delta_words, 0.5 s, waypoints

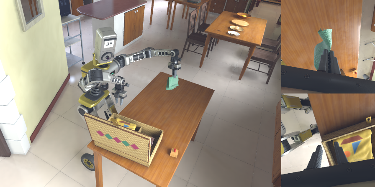R -83 1087 1311, 0 100 0, 87 0 -49, 32. L 376 995 1609, 13 97 -22, 56 -25 -79, 3. Base. Camera 1287, 5 60 80, 100 -8 0

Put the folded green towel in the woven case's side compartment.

R left 1 near 1 L near 2 open 1 B489501404
